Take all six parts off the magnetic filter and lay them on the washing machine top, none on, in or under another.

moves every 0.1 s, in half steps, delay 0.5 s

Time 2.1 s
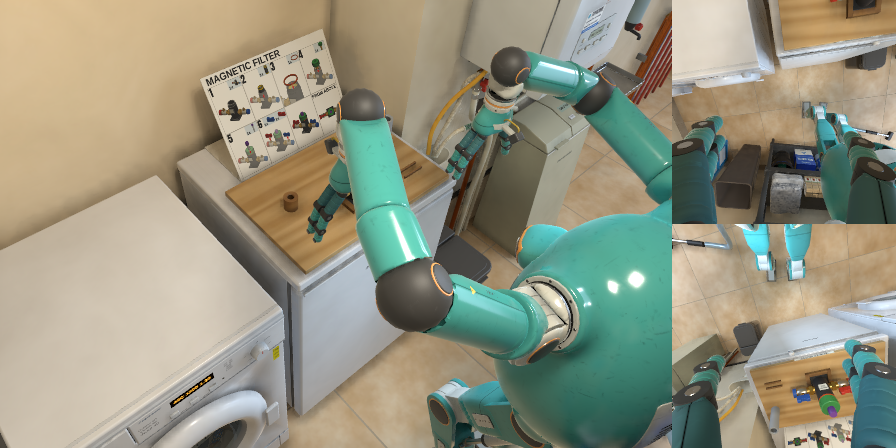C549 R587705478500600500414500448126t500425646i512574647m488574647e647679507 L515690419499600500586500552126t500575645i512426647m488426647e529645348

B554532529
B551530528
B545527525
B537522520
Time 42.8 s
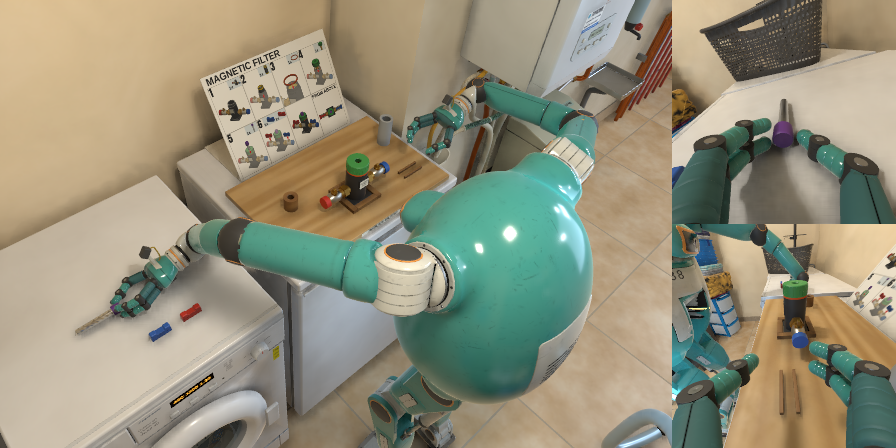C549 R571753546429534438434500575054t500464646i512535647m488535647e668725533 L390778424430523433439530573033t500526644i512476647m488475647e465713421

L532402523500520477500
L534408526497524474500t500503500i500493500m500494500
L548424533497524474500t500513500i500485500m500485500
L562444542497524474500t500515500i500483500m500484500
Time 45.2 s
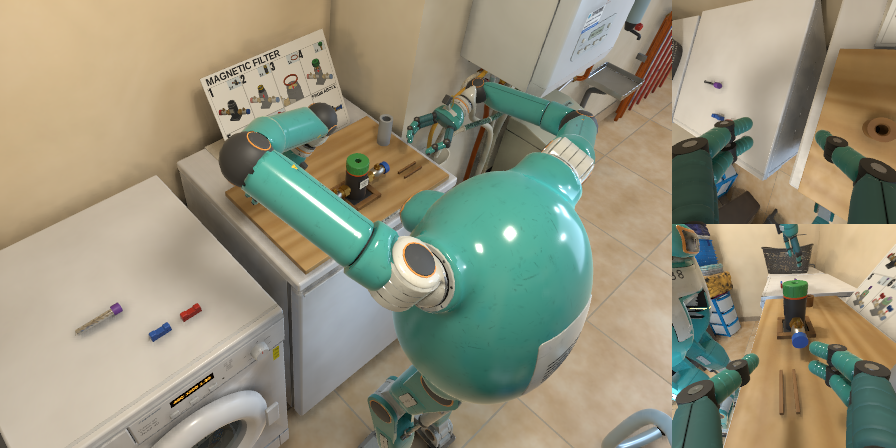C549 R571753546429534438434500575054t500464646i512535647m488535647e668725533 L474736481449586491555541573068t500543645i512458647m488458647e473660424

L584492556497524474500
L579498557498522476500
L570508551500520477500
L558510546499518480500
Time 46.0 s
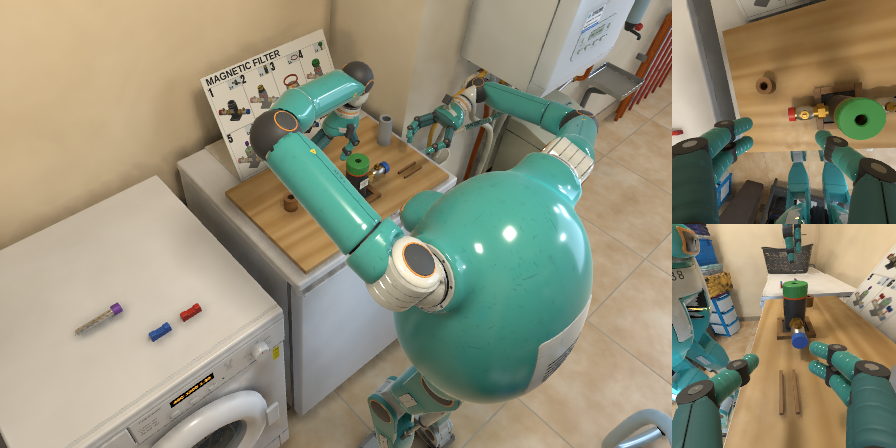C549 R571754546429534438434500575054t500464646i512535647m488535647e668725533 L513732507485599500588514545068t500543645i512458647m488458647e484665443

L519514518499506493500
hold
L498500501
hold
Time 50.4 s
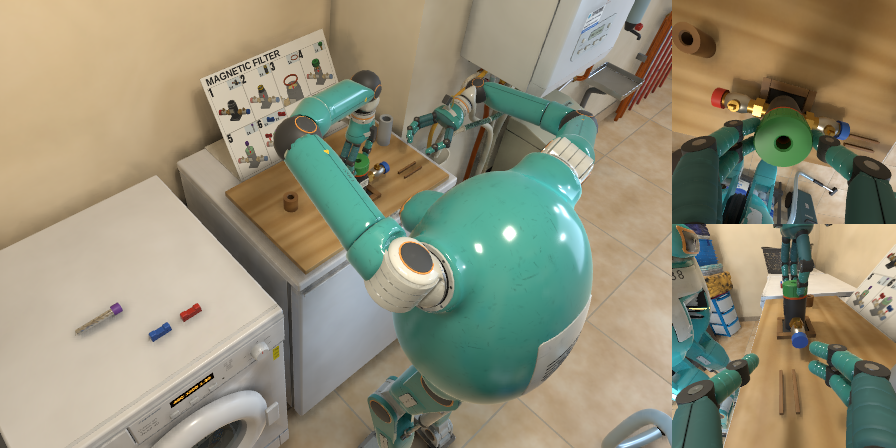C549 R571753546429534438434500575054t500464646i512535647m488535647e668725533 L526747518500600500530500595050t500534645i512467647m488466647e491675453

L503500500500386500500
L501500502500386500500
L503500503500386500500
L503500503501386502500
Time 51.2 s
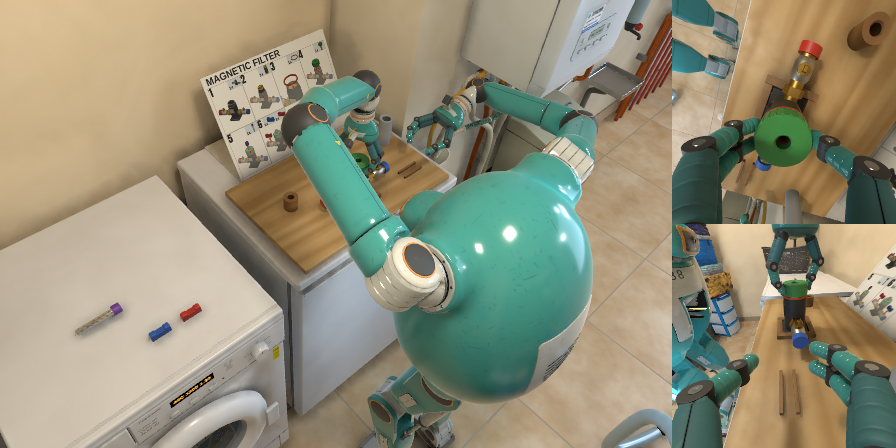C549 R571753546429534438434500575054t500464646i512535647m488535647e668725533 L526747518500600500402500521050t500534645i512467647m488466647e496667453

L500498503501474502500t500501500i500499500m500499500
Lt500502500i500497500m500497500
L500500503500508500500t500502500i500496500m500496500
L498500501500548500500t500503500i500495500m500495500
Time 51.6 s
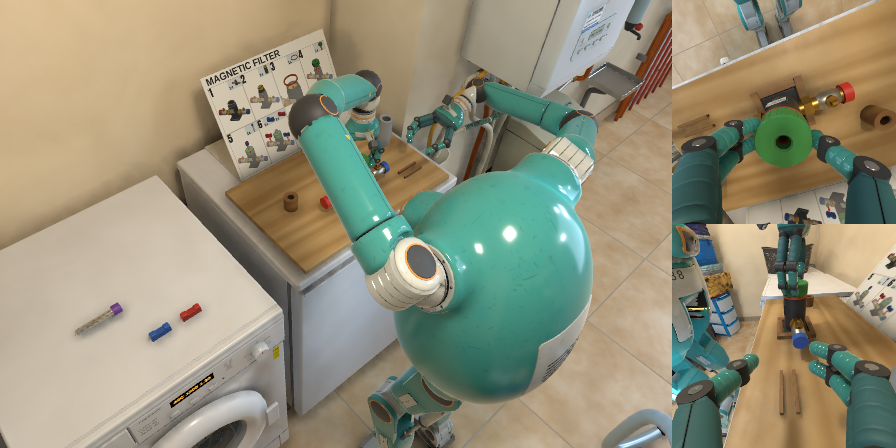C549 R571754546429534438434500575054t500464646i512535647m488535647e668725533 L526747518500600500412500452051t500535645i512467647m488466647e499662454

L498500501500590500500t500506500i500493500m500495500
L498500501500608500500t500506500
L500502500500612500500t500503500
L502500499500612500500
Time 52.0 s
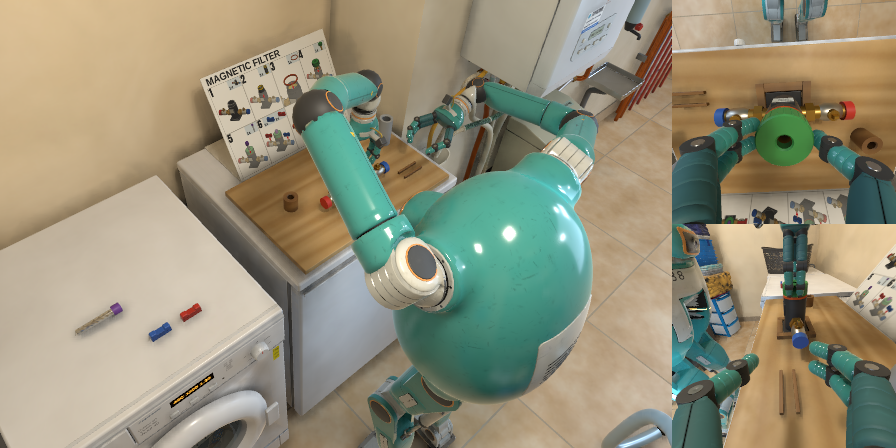C549 R571753546429534438434500575054t500464646i512535647m488535647e668725533 L527747518500600500417500444056t500538645i512465647m488464646e500661454

L502500499500612500500
L500500500500612500500
L498500501500614500500
L500500500500612500500
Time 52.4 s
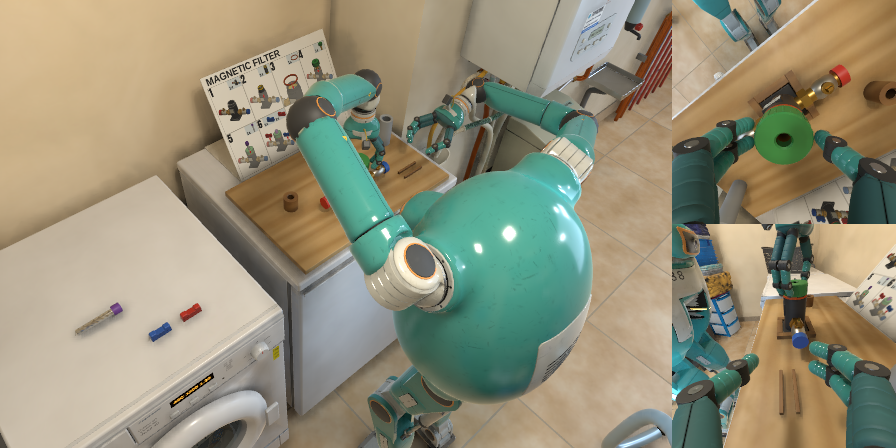C549 R571753546429534438434500575054t500464646i512535647m488535647e668725533 L526747518500600500403500524067t500543645i512459647m488459646e496666453

L500500500500612500500
L500500500500612500500
L500502500500612500500e496512498
L500502500500614500500
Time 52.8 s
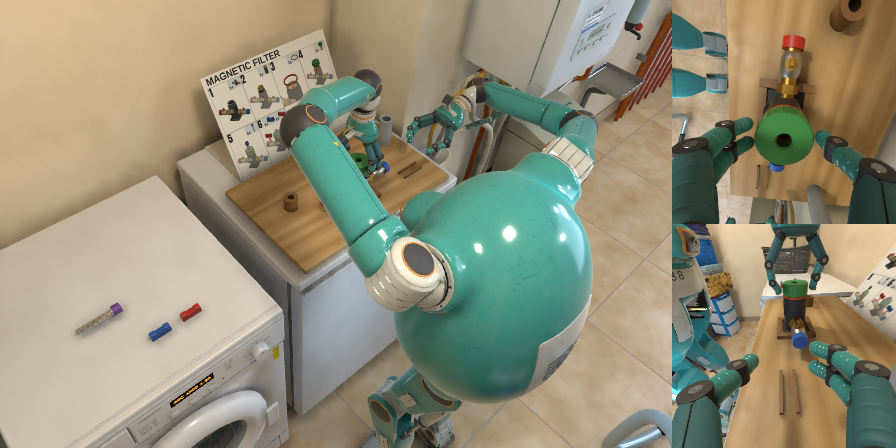C549 R571753546429534438434500575054t500464646i512535647m488535647e668725533 L526747518500600500444500583067t500543645i512459647m488459646e493671453

L500500500500614500500
L500502500500612500500
L500500500502614499500
L500500500500614500500
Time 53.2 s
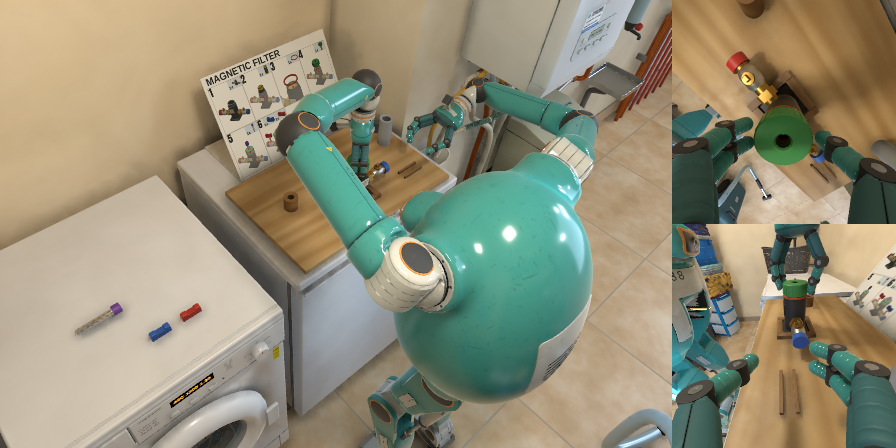C549 R571753546429534438434500575054t500464646i512535647m488535647e668725533 L526747518500600500534500594067t500543645i512459647m488459646e492674453

L500500500501612502500
L502500499500612500500
L500500500500612500500
L500500500500614500500
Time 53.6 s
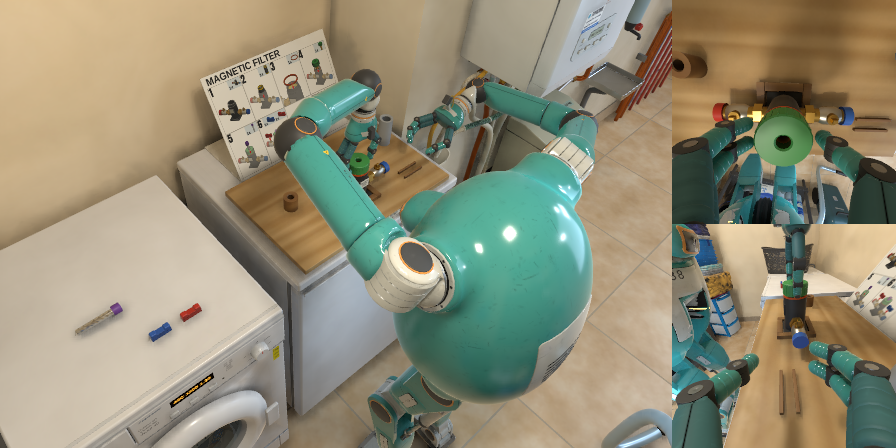C549 R571753546429534438434500575054t500464646i512535647m488535647e668725533 L526747518500600500588500547067t500543645i512459647m488459646e491678453

L500500500500614500500
L500500500500612500500e500504500
L498500501500610500500
L500500500500598500500
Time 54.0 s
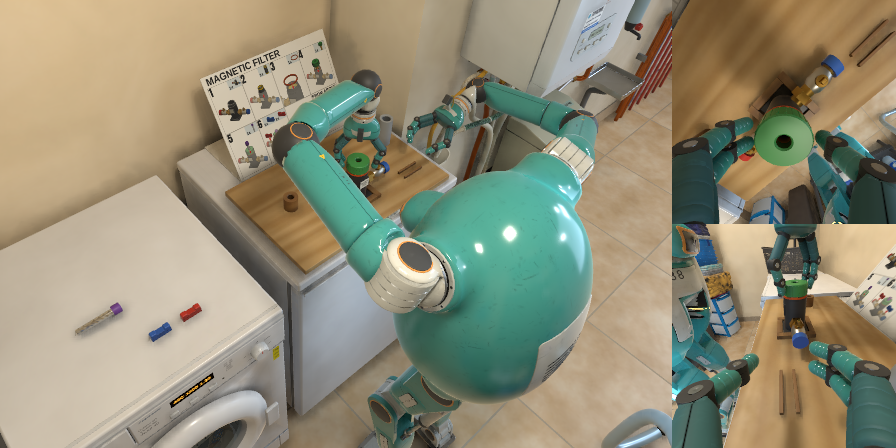C549 R571753546429534438434500575054t500464646i512535647m488535647e668725533 L527747518500600500594500467067t500543645i512459647m488459646e490681453

L500502500500580500500
L500500500500546500500
hold
L500500500500502500500
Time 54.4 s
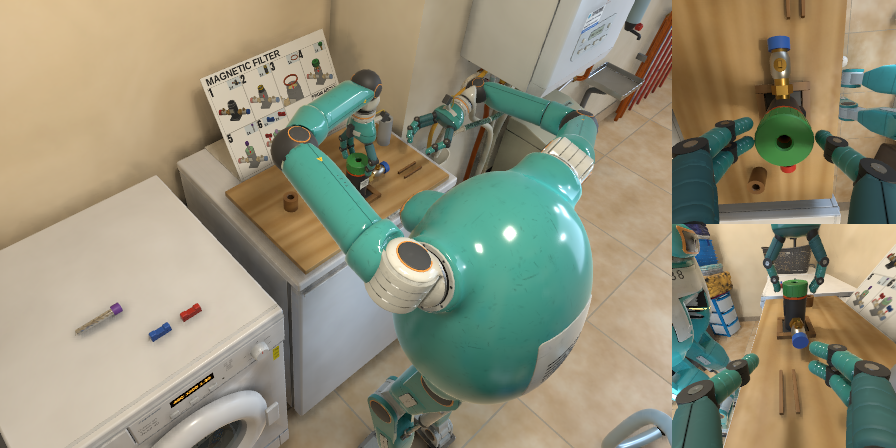C549 R571753546429534438434500575054t500464646i512535647m488535647e668725533 L526747518500600500539500408067t500543645i512459647m488459646e489682453

Lt500496500i500504500m500504500
L500500500t500495500i500505500m500505500
Lt500495500i500505500m500505500
Lt500495500i500505500m500505500
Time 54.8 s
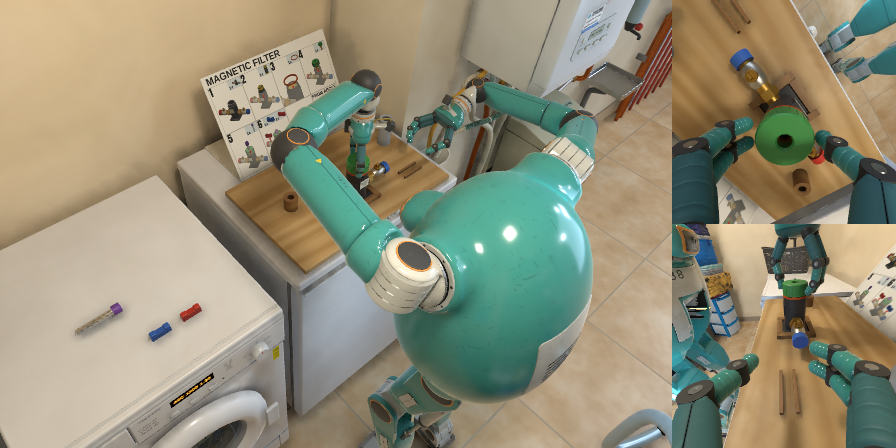C549 R571753546429534438434500575054t500464646i512535647m488535647e668725533 L526747518500600500502500400067t500543645i512459647m488459646e489684453

Lt500495500i500505500m500505500
Lt500495500i500505500m500505500
Lt500501500i500505500m500505500
Lt500499500i500501500m500501500
Lt500492499i500505499m500505499
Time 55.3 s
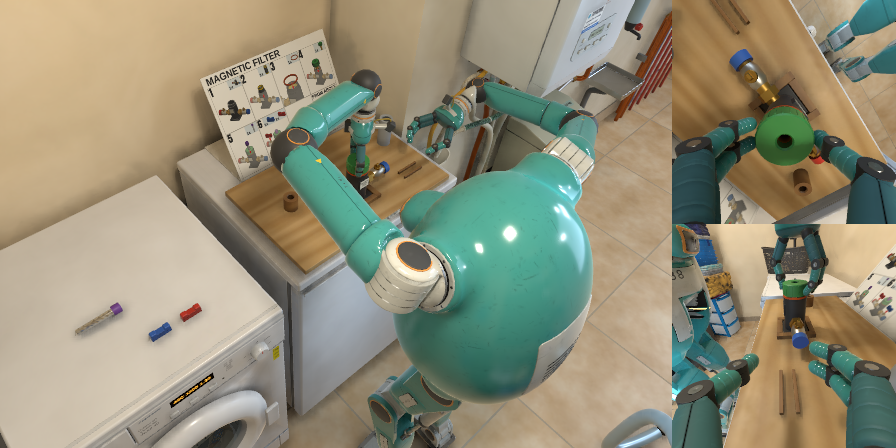C549 R571753546429534438434500575054t500464646i512535647m488535647e668725533 L526747518500600500502500400057t500538645i512463647m488464647e489684453

Lt500485497i500509498m500509498
Lt500481495i500512497m500513497
Lt500482496
Lt500482496i500513497m500514497
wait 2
L500498500500468500500
L500498500500434500500
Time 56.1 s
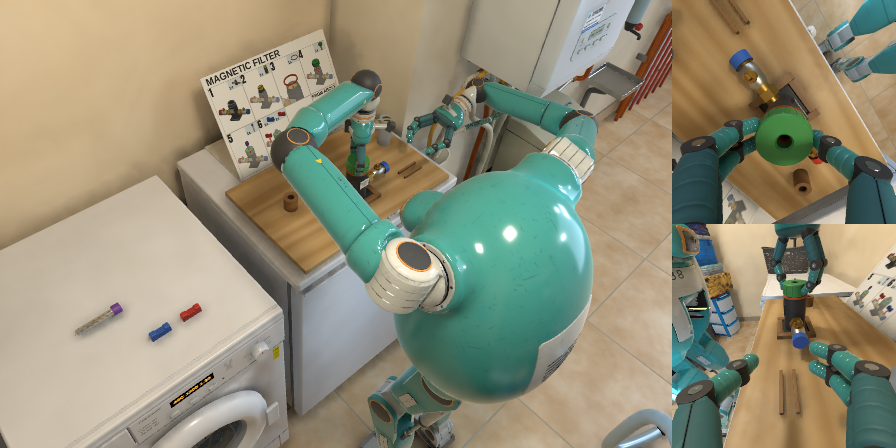C549 R571753546429534438434500575054t500464646i512535647m488535647e668725533 L526747518500600500502500400051t500535645i512468646m488467646e489684453

L500498500500410500500
L500498500500396500500
L500500500500390500500
L500500500500388500500
L500498500500386500500e503482500
L501498502500386500500
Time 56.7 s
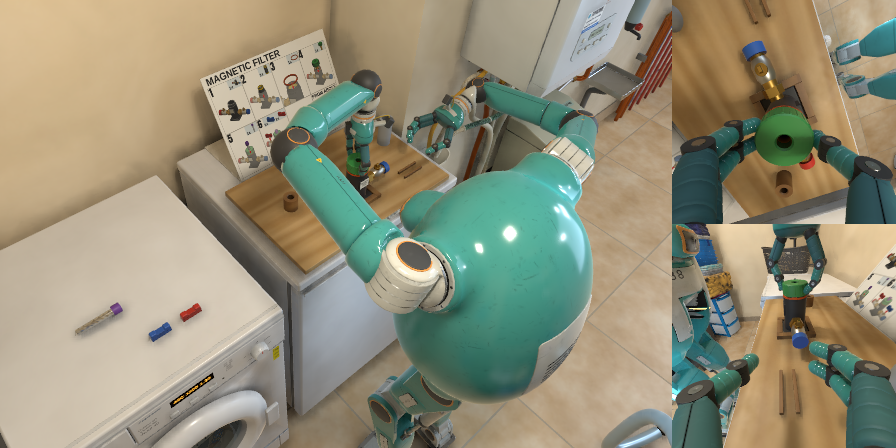C549 R571753546429534438434500575054t500464646i512535647m488535647e668725533 L526747518500600500542500409051t500535645i512468646m488467646e489683453

L500500500500388500500
L500500500500388500500
L500500500500388500500
L501500502500386500500
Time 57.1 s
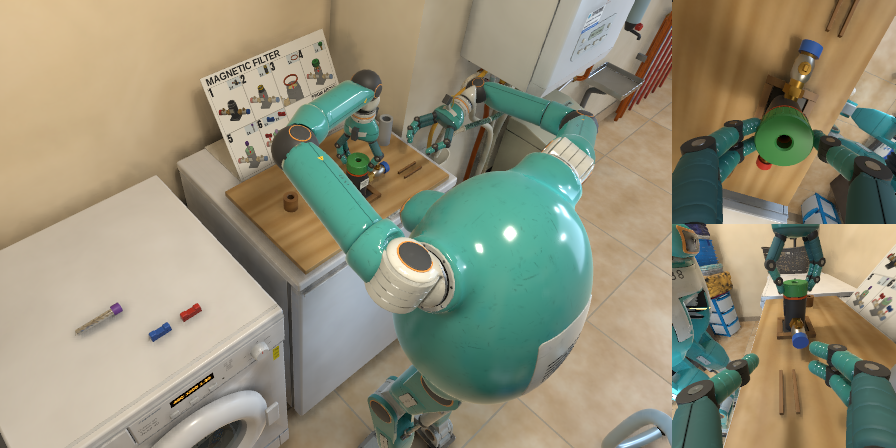C549 R571754546429534438434500575054t500464646i512535647m488535647e668725533 L526747518500600500598500480051t500535645i512468646m488467646e490680453

L501500502500386500500
L501500502500388500500e507480499
L500500500502386499500
L500500500500386500500
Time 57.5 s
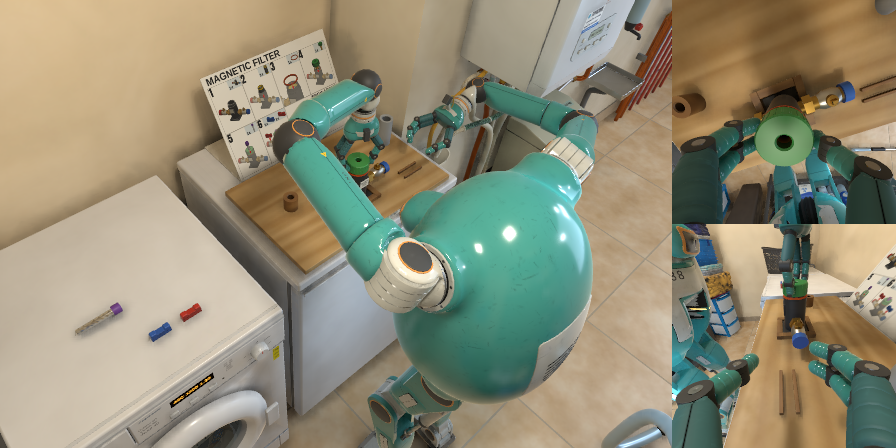C549 R571753546429534438434500575054t500464646i512535647m488535647e668725533 L526747518500600500581500559051t500535645i512468646m488467646e491678453

L500500500500386500500
L501500502500388500500
L500500500500388500500
L500500500500386500500
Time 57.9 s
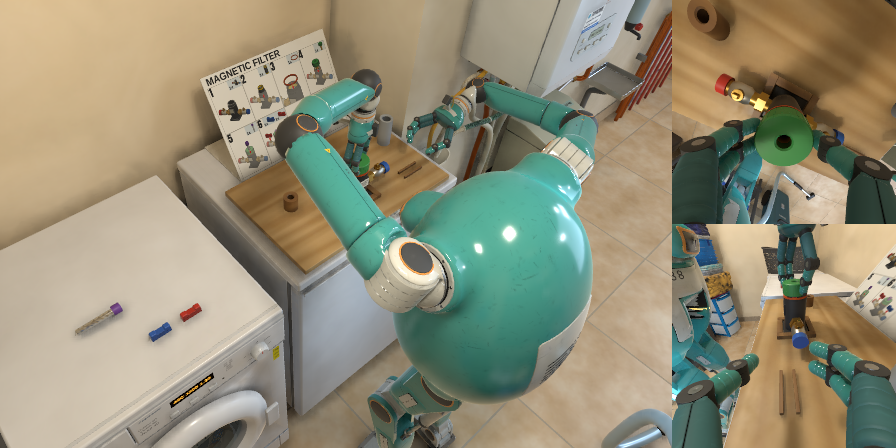C549 R571754546429534438434500575054t500464646i512535647m488535647e668725533 L526747518500600500521500598051t500535645i512468646m488467646e492674453

L501500502500386500500e516476500
L501500502500388500500
L500500503500386500500
L500500503500386500500
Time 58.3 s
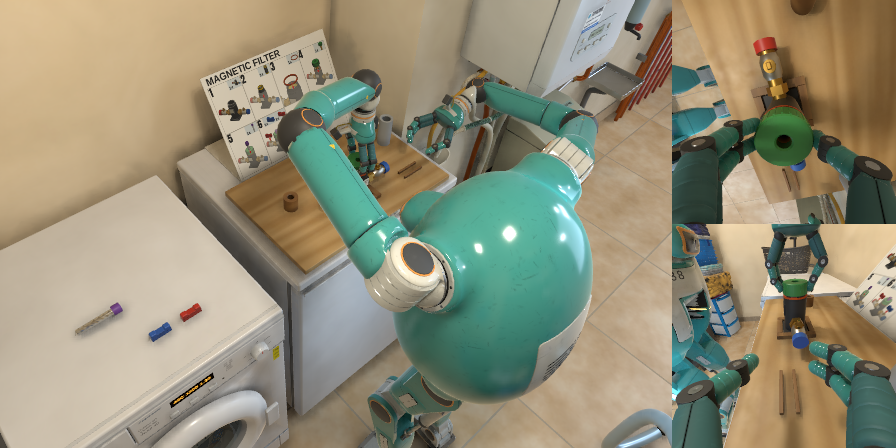C549 R571753546429534438434500575054t500464646i512535647m488535647e668725533 L526747518500600500433500574051t500535645i512468646m488467646e493671453

L498500501500386500500
L498500501500396500500t500487497i500510498m500510498
L500500503500434500500t500496500i500503500m500504500
L500498503500474500500t500501500i500499500m500499500
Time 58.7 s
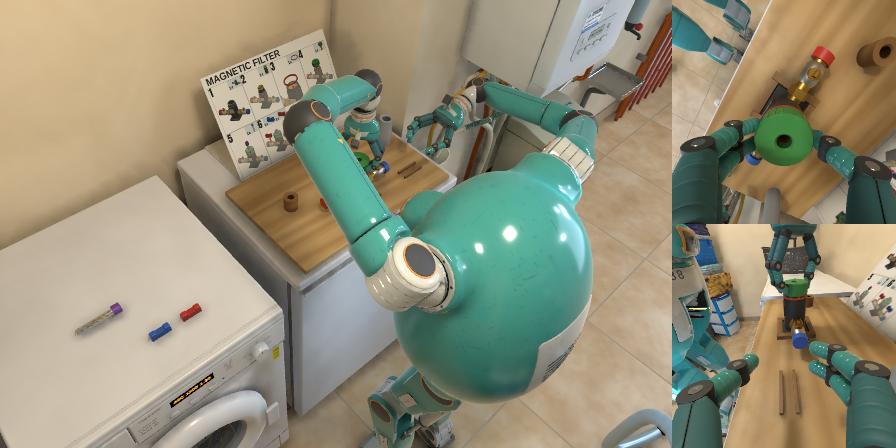C549 R571753546429534438434500575054t500464646i512535647m488535647e668725533 L526747518500600500401500511051t500535645i512468646m488467646e496666453

Lt500502500i500498500m500498500
L498500501500508500500t500502500i500496500m500496500
L500500500500548500500t500503500i500496500m500496500
L500500500500588500500t500506500i500493500m500494500
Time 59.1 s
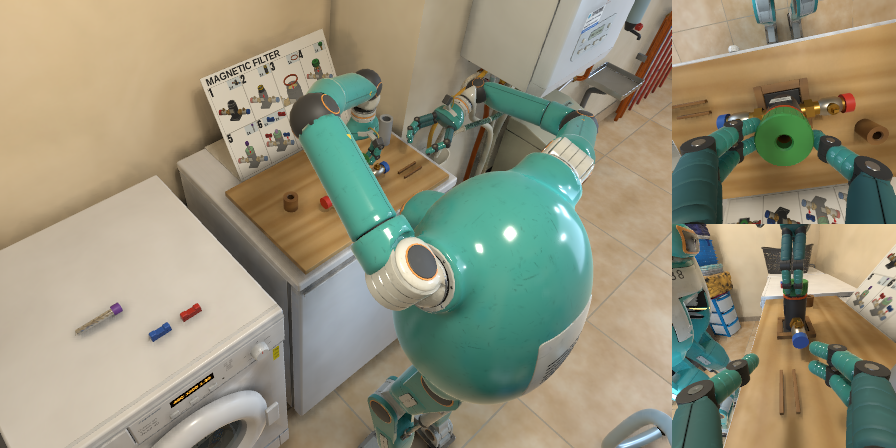C549 R571753546429534438434500575054t500464646i512535647m488535647e668725533 L527746518500600500417500444051t500536645i512468646m488467646e499662453

L500500500500610500500m500495500
L499500498500612500500t500502500
L500500500500614500500
L500500500500612500500
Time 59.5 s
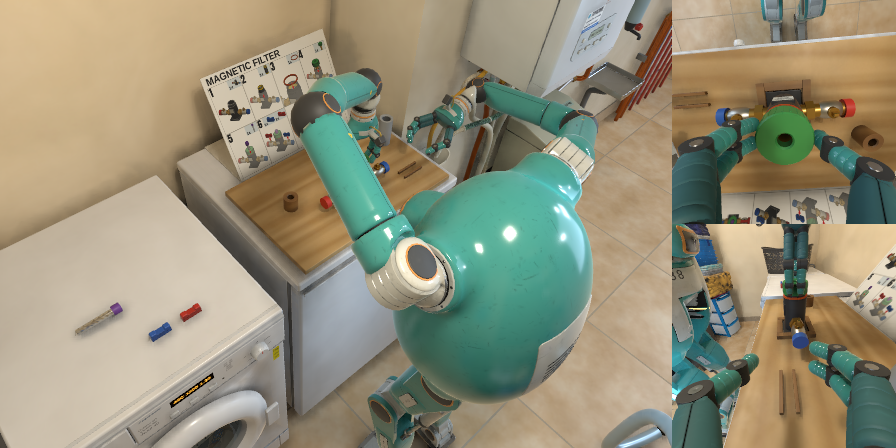C549 R571753546429534438434500575054t500464646i512535647m488535647e668725533 L526746518500600500407500463059t500540645i512464646m488463647e499663453

L500500500500612500500
L500500500500612500500
L499502498500612500500
L500500500501614502500e493512498
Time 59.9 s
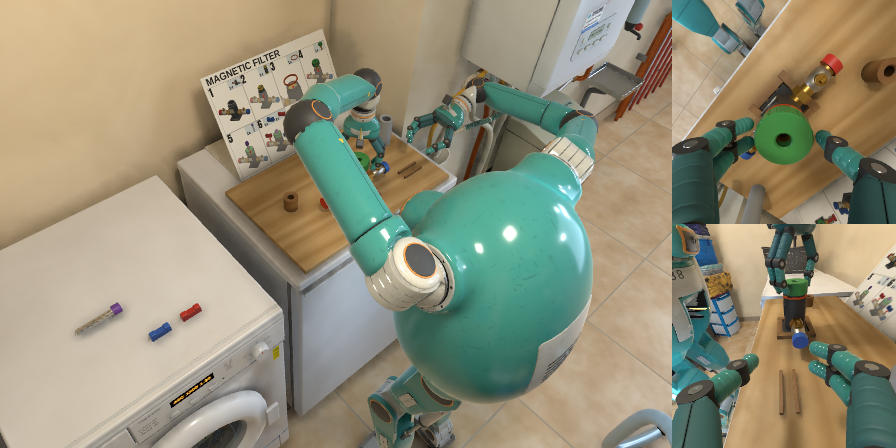C549 R571753546429534438434500575054t500464646i512535647m488535647e668725533 L526746518500600500410500544067t500543645i512459646m488459647e495668453

L500500500500614500500
L500500500500612500500
L500502500500612500500
L500500500500614500500
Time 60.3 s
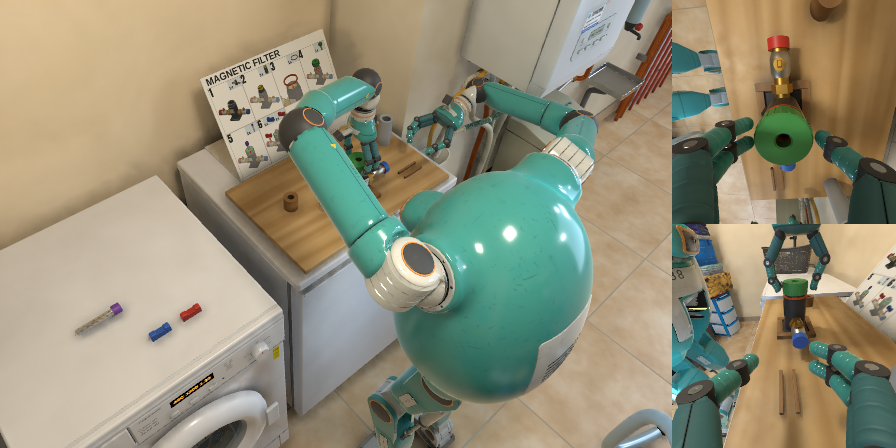C549 R571753546429534438434500575054t500464646i512535647m488535647e668725533 L526746518500600500472500596067t500543646i512459646m488459647e493672453

L500500500500614500500
L500500500500614500500
L500500500500612500500
L500500500500612500500e497508500
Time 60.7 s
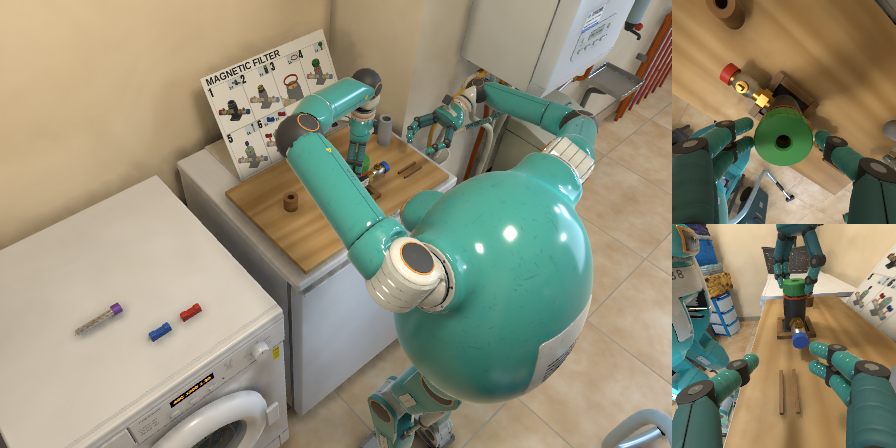C549 R571754546429534438434500575054t500464646i512535647m488535647e668725533 L526746518500600500552500585067t500543646i512459646m488459647e491676453

L500502500500612500500
L501500502500614500500
L502500499500612500500
L500500500500614500500
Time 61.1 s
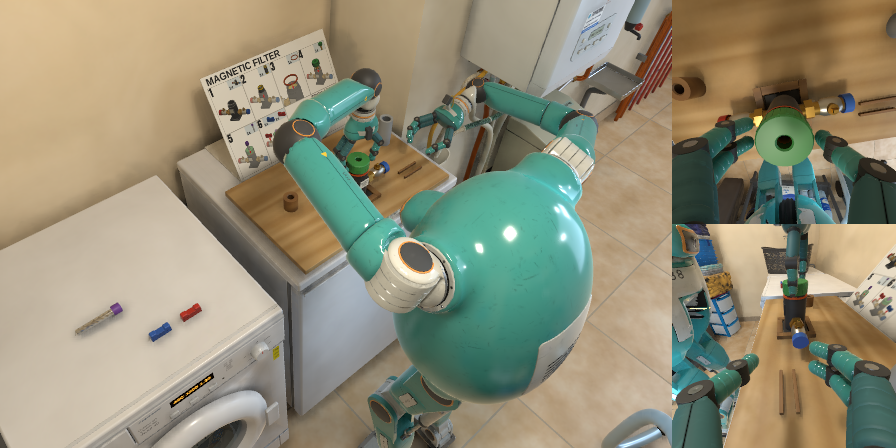C549 R571753546429534438434500575054t500464646i512535647m488535647e668725533 L526746518500600500598500518067t500543646i512459646m488459647e490679453

L500500500500614500500
L500500500500610500500
L500500500500598500500
L500500500500578500500
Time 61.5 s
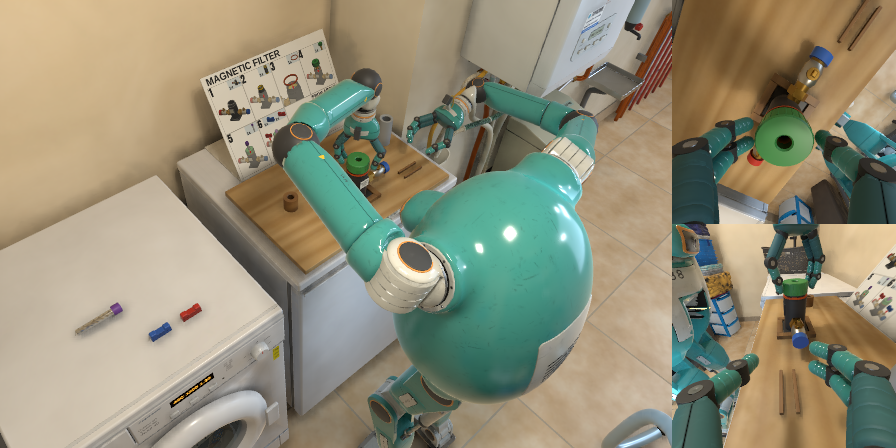C549 R571753546429534438434500575054t500464646i512535647m488535647e668725533 L526746518500600500579500439067t500543646i512459646m488459647e490681453

L500500500500546500500
hold
hold
Lt500496500i500504500m500504500
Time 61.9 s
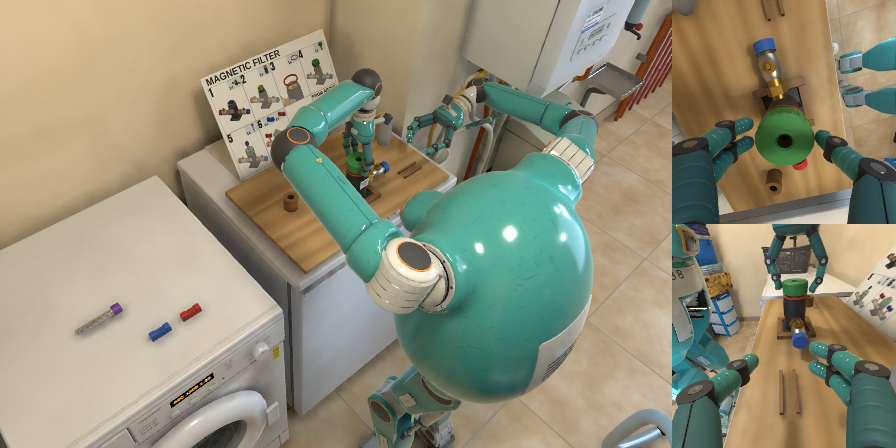C549 R571753546429534438434500575054t500464646i512535647m488535647e668725533 L526746518500600500522500402067t500543646i512459646m488459647e489684453

Lt500495500i500505500m500505500
Lt500495500i500505500m500505500
Lt500495500i500505500m500505500
Lt500495500i500505500m500505500
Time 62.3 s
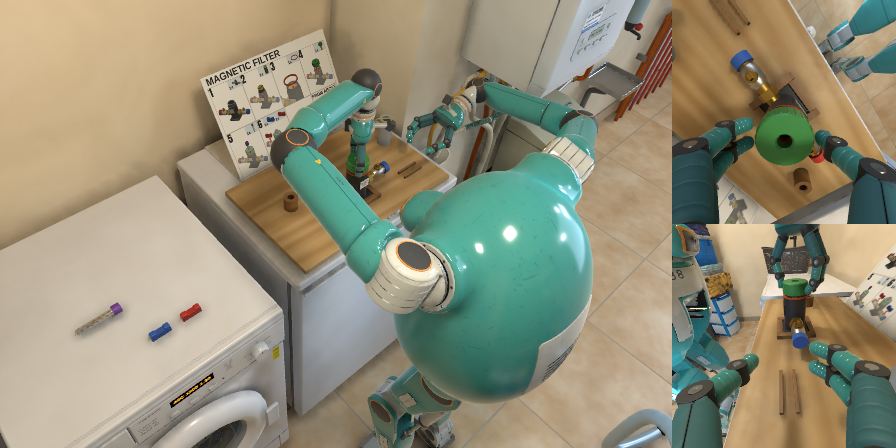C549 R571753546429534438434500575054t500464646i512535647m488535647e668725533 L526746518500600500502500400064t500541646i512460646m488460647e489684453

Lt500500499i500505500m500505500
Lt500501500i500505500m500505500
Lt500497500i500501500m500502500
Lt500489499i500505499m500505499
Lt500482497i500509498m500510498
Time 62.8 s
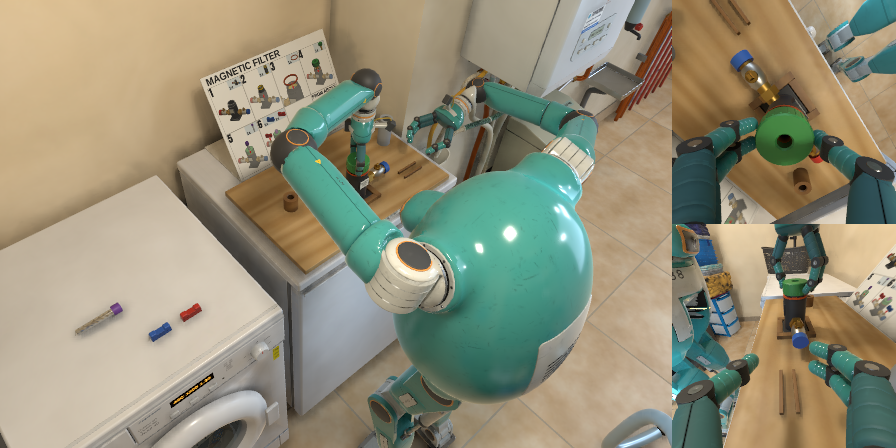C549 R571753546429534438434500575054t500464646i512535647m488535647e668725533 L526746518500600500502500400055t500537646i512465646m488465647e489684453

Lt500481496i500512498m500512498
Lt500481495i500513497m500514497
L498500501t500482496
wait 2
L498500501500470500500
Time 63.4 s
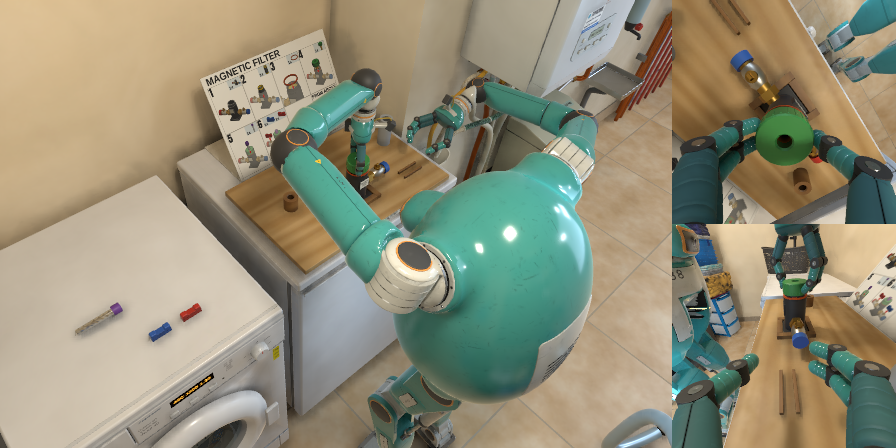C549 R571753546429534438434500575054t500464646i512535647m488535647e668725533 L526746518500600500502500400051t500536645i512468646m488467647e489684453

L498500501500436500500
L498500501500410500500e503486500
L500500500500394500500
L500500500500386500500
L500500500500386500500
L498500501500388500500
L498500501500388500500
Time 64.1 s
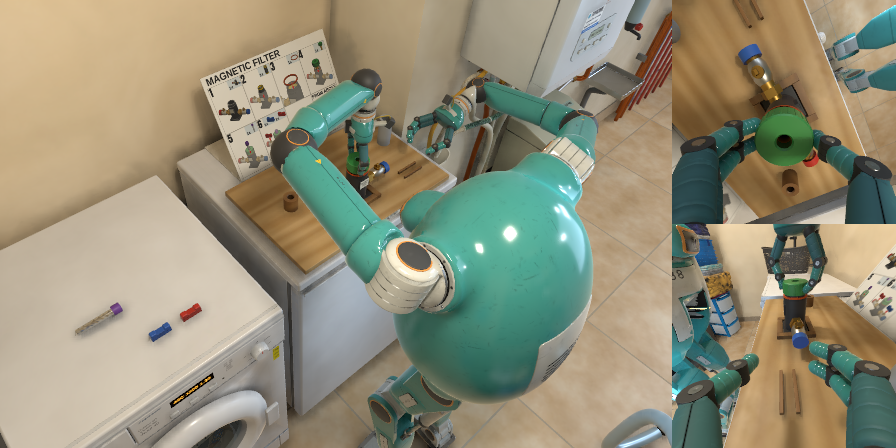C549 R571753546429534438434500575054t500464646i512535647m488535647e668725533 L526746518500600500541500409051t500536645i512468646m488467647e489683453

L500500500500388500500
L500500500500386500500e504482499
L500500500500386500500
L501500502500386500500
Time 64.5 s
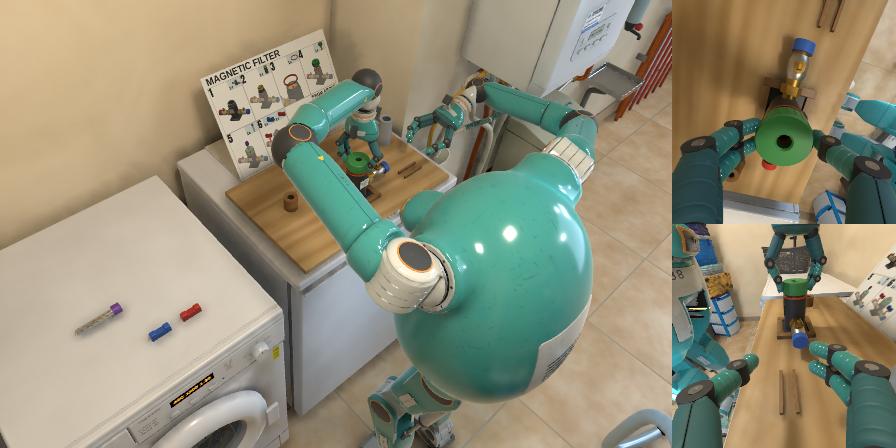C549 R571753546429534438434500575054t500464646i512535647m488535647e668725533 L526746518500600500595500470051t500536645i512468646m488467647e490681453

L501500502500388500500
L501500502502386499500
L500500500502388499500
L500502500500388500500
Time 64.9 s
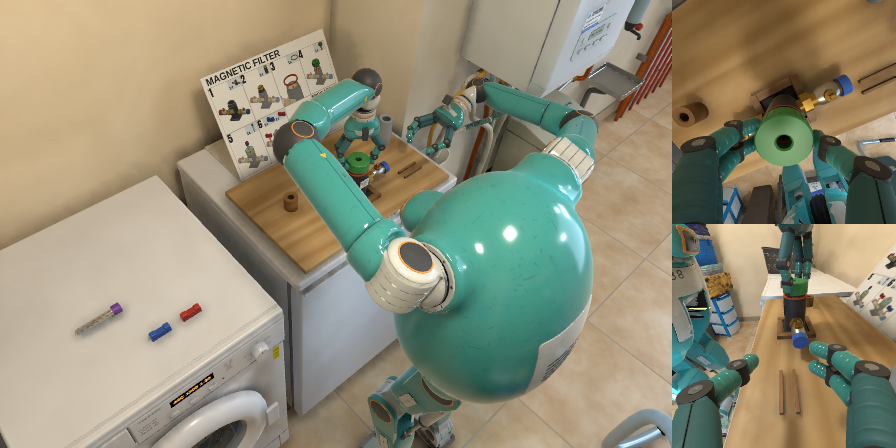C549 R571753546429534438434500575054t500464646i512535647m488535647e668725533 L526746518500600500586500551050t500535645i512468646m488467647e491677453

L501502502500388500500e511478501
L501500502500386500500
L501500502500386500500
L501502502500386500500
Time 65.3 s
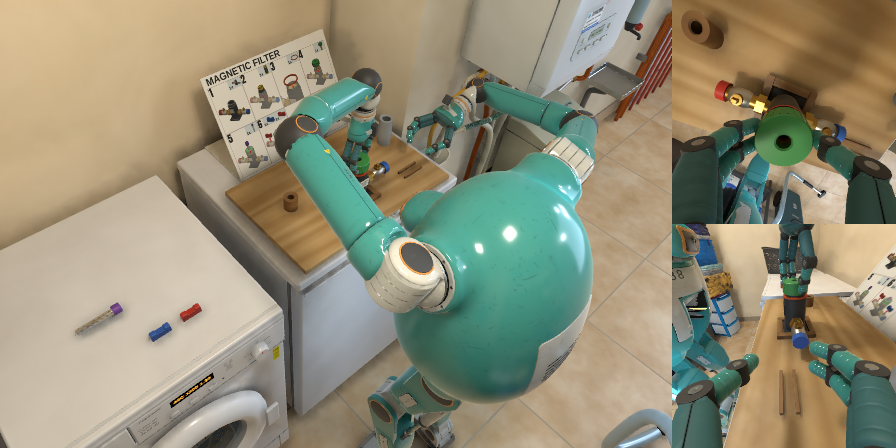C549 R571753546429534438434500575054t500464646i512535647m488535647e668725533 L526746518500600500530500595051t500535645i512468646m488467647e491675453

L501502502500388500500
L501502502500386500500
L501502502500388500500
L501502502500388500500
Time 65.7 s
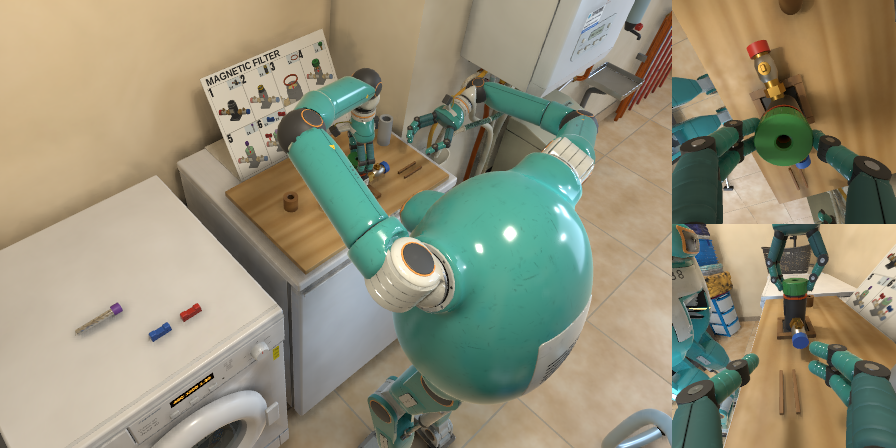C549 R571753546429534438434500575054t500464646i512535647m488535647e668725533 L526746518500600500450500586051t500535645i512468646m488467647e494670453

L501502502500388500500
L501500502500394500500t500487497i500510498m500511498
L501500502500432500500t500495500i500503500m500504500
Lt500501500i500499500m500499500
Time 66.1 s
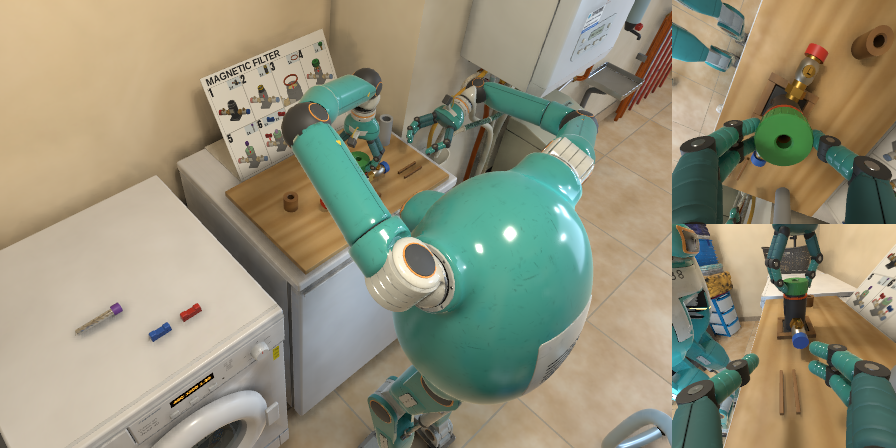C549 R571753546429534438434500575054t500464646i512535647m488535647e668725533 L526746518500600500402500520051t500535645i512468646m488467646e496666453

L498500501500496500500t500502500i500498500m500498500
L498500501500508500500t500503500i500496500m500496500
L500500500500546500500t500503500i500495500m500495500
L500500500500588500500t500506500i500493500m500493500
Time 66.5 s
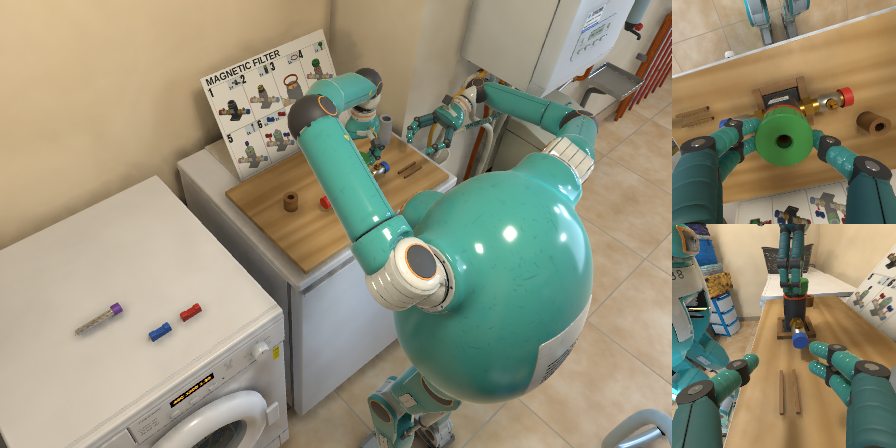C549 R571753546429534438434500575054t500464646i512535647m488535647e668725533 L527746518500600500416500446051t500536645i512468646m488467646e499663453

L500500500500610500500t500504500m500495500
L500500500500612500500t500502500
L500500500500612500500
L500502500500612500500e490514500
